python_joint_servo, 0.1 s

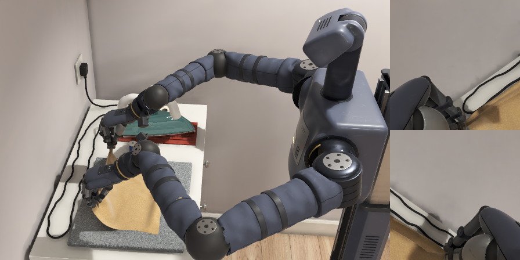R joints 79 35 -81 95 37 -70 66, 666 -129 926, 21 0 -98, 98 0 21, 0, tips 14 39 126, 23 48 125, 4 50 126, -12 47 122, -27 49 109. L joints 81 33 -84 96 37 -70 70, 660 111 926, 21 0 -98, -98 0 -21, 0, tips 15 -37 125, 22 -49 125, 3 -48 125, -12 -46 122, -28 -49 109. Torso joints 633. Camera 358 1128 1889, 3 -81 -58, -100 -6 3
right.servo_j([1.373, 0.612, -1.412, 1.655, 0.652, -1.214, 1.152])
right.gripper.move(0.000)
right.move_thumb(0.014, 0.039, 0.126)
right.move_index(0.023, 0.048, 0.125)
right.move_middle(0.004, 0.050, 0.126)
right.move_ring(-0.012, 0.047, 0.122)
right.move_little(-0.027, 0.049, 0.109)
left.servo_j([1.408, 0.582, -1.464, 1.669, 0.650, -1.229, 1.214])
left.gripper.move(0.000)
left.move_thumb(0.015, -0.037, 0.125)
left.move_index(0.022, -0.049, 0.125)
left.move_middle(0.003, -0.048, 0.125)
left.move_ring(-0.012, -0.046, 0.122)
left.move_little(-0.028, -0.049, 0.109)
torso.move(0.633)

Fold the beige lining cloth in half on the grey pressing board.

right.servo_j([1.374, 0.610, -1.411, 1.648, 0.653, -1.211, 1.149])
right.move_thumb(0.016, 0.059, 0.120)
right.move_index(0.021, 0.041, 0.122)
right.move_middle(0.005, 0.044, 0.124)
right.move_little(-0.027, 0.050, 0.109)
left.servo_j([1.408, 0.580, -1.463, 1.662, 0.651, -1.226, 1.209])
left.gripper.move(0.001)
left.move_thumb(0.016, -0.052, 0.120)
left.move_index(0.021, -0.042, 0.122)
left.move_middle(0.004, -0.045, 0.124)
